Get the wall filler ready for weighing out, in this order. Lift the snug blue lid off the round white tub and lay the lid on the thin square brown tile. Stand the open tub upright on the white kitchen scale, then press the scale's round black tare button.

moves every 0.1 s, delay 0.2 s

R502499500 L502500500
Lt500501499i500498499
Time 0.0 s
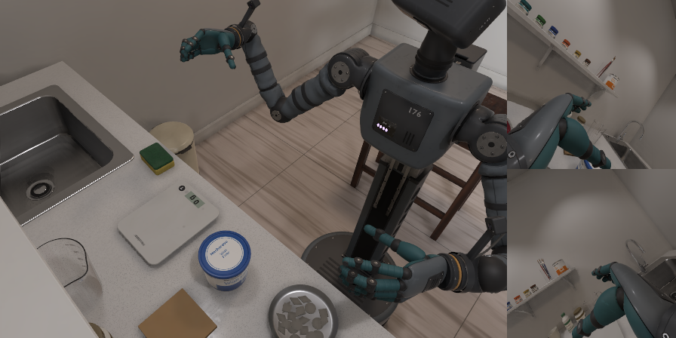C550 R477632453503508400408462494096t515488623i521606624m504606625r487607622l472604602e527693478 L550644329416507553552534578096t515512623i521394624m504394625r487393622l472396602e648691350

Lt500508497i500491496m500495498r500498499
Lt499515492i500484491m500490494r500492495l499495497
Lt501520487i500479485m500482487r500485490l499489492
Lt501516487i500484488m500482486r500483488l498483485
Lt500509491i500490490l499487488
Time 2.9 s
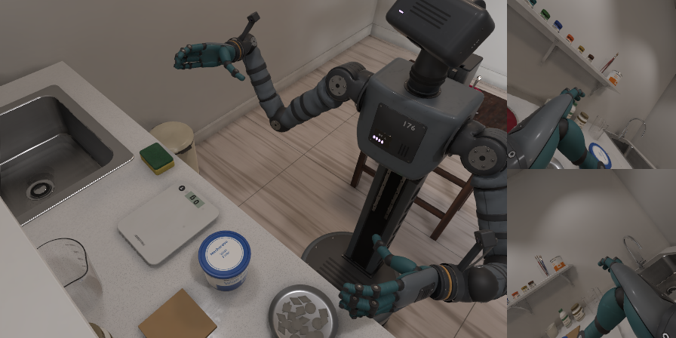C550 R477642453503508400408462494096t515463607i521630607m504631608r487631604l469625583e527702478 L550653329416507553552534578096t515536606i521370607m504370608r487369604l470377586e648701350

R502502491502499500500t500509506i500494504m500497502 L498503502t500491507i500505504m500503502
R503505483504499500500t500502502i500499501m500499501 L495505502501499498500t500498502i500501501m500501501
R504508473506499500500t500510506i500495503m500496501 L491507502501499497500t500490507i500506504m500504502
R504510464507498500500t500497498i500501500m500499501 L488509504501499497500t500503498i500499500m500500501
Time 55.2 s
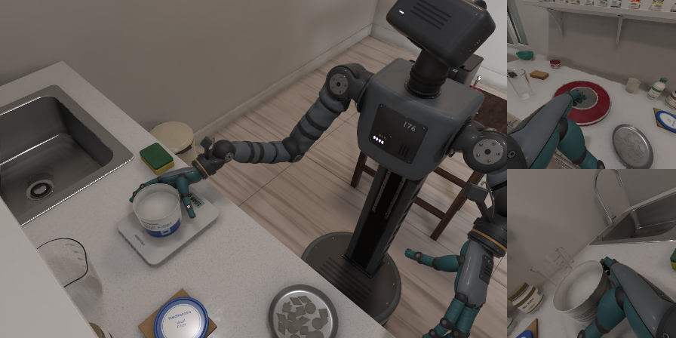C550 R448697383478536409403500523096t515470612i521627609m504624615r487624611l471619591e534711453 L576663317433574504506499600096t515530612i521377613m504376614r487376611l471381591e659673334

Ri500497503
hold
hold
R502495508
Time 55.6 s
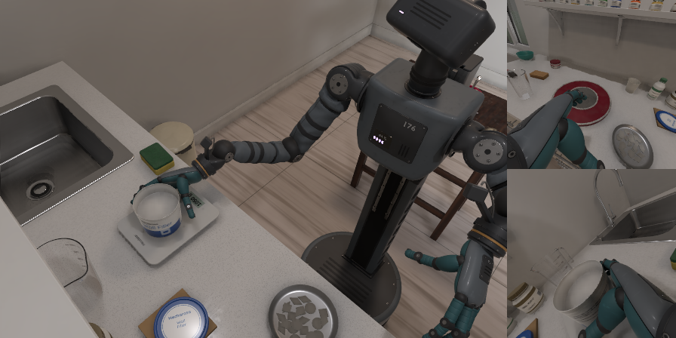C550 R448697383478536409403500523096t515471613i521623613m504624615r487624611l471619591e534711453 L576663317433574504506499600096t515530612i521377613m504376614r487376611l471381591e659673334

R504491516
R507485525
R509481532501500500500
R510484534507500501500e495496527
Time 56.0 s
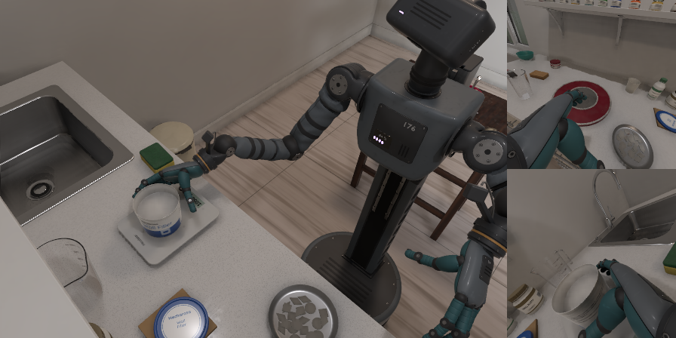C550 R450693389478536409403500524096t515471613i521623613m504624615r487624611l471619591e534711457 L576663317433574504506499600096t515530612i521377613m504376614r487376611l471381591e659673334

R510489531512500501500e492493527
R508493526515501501500
R507496522517501501500
R507498520517501501500
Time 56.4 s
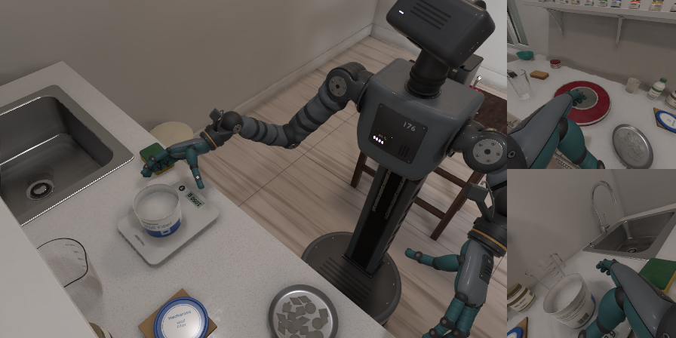C550 R453689403476549416403494524096t515471613i521623613m504624615r487624611l471619591e532709468 L576663317433574504506500600096t515530612i521377613m504376614r487376611l471381591e658674334

R507498520517500502500
R507499518516500502500
R506499516514501501500
R505499512510501500500
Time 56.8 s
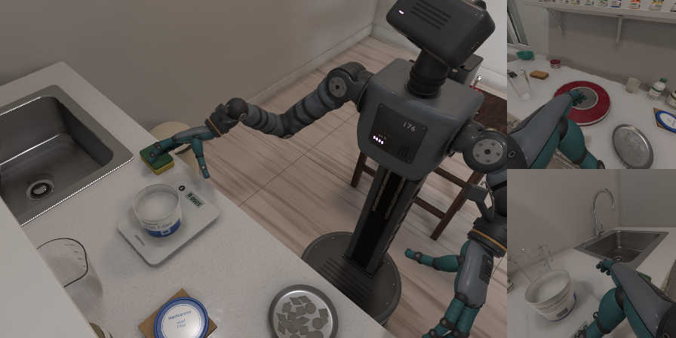C550 R456689412474568432404486523096t515471613i521623613m504624615r487624611l471619591e529705476 L576663317433574504506500600096t515530612i521377613m504376614r487376611l471381591e658674334

R503499508506500500500
R502500504503500500500
hold
R501499501
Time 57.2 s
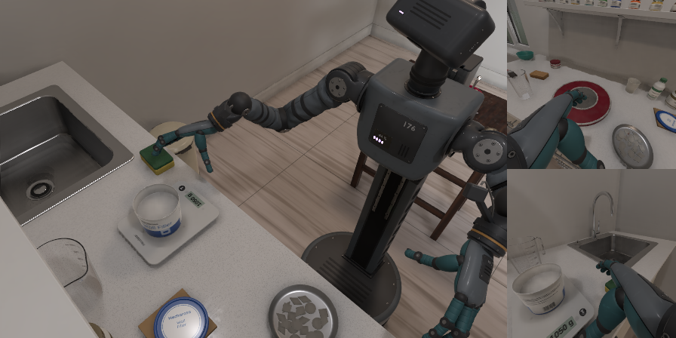C550 R457689416473575440404483522096t515471613i521623613m504624615r487624611l471619591e527703478 L576663317433574504506500600096t515530612i521377613m504376614r487376611l471381591e658674334

hold
hold
Rt516511506i501503498m500502500
Rt548538506i503510493m500506499r499504498l499501499
Rt562569492i504513491m500520494r498508496l496502498
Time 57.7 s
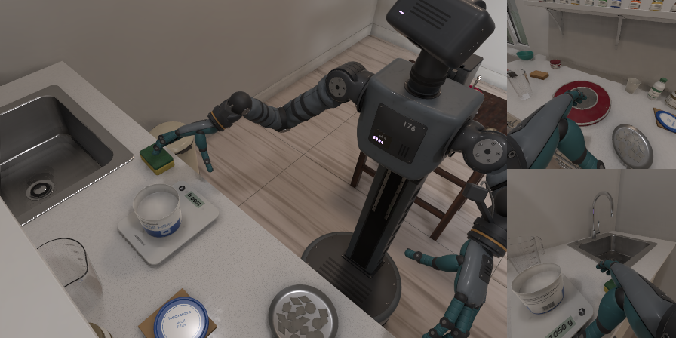C550 R457689416473575440404483522096t519473614i521624613m504624615r487624611l471619591e527703478 L576663317433574504506500600096t515530612i521377613m504376614r487376611l471381591e658674334

Rt545591470i504512491m500525489r496516491l492503496
Rt502591458i503509492m500517492r496515490l491503497
Rt478564467i502507493r498509494l493502497
Rt475532484i501504496m500503498r499504497l496502497
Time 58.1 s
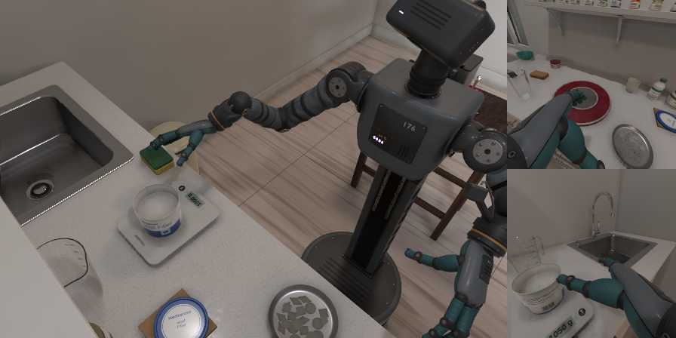C550 R457689416473575440404483522059t584570591i526639601m504650605r483640602l464620589e527703478 L576663317433574504506500600096t515530612i521377613m504376614r487376611l471381591e658674334

Rt487508499i497491509m500494505r500501500l498502497
Rt492488510i491461527m499459521r501477516l500493506
Rt488472513i491430529m500411508r504426517l506458518
Rt477460507i495423515m502408469r507403480l514425500
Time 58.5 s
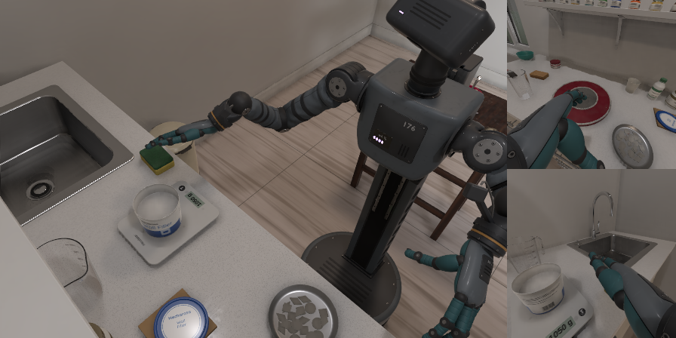C550 R457689416473575440404483522020t558598580i522629611m504637615r483638605l460621588e527703478 L576663317433574504506500600096t515530612i521377613m504376614r487376611l471381591e658674334

Rt470458496i499450502m503442450r506429452l516431467
Rt477472492i500478497r503473455l504462460
Rt487487495i500493498
Rt494496497m500499497r500500493l503500494
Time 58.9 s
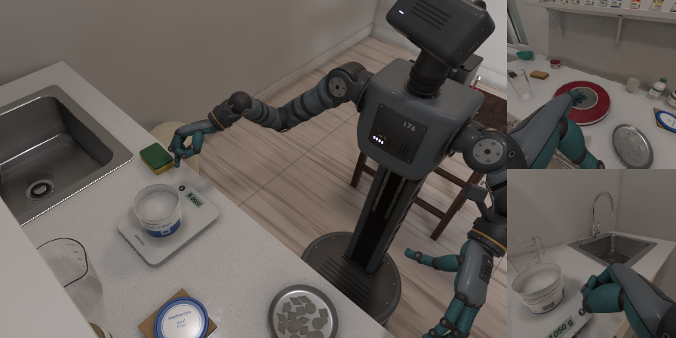C550 R457689416473575440404483522000t528550583i517555627m506544578r490540573l475538569e527703478 L576663317433574504506500600096t515530612i521377613m504376614r487376611l471381591e658674334

R501501500501499501500t497496499i500495499l501501496
R500505498502498501500i500496499m500500499
R498510496504496501500
R496517493507494502500
